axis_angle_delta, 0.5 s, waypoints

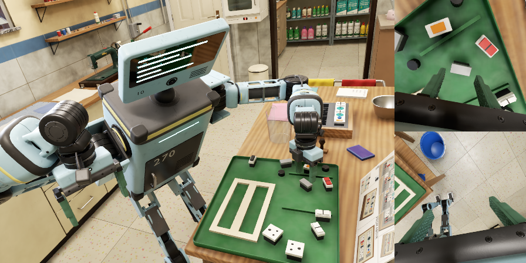R 380 -359 337, 0 0 -100, 0 -100 0, 110. L 467 293 70, 1 0 -100, 97 -25 1, 58. Base. Camera 947 -443 757, -73 49 -48, 62 77 -16

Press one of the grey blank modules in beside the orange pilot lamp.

right position: 0.0 0.0 0.0
left position: 0.1 0.1 -2.2; rotation: 0.76 -0.63 -0.15 0.5
base: 0.0 0.0 0.0
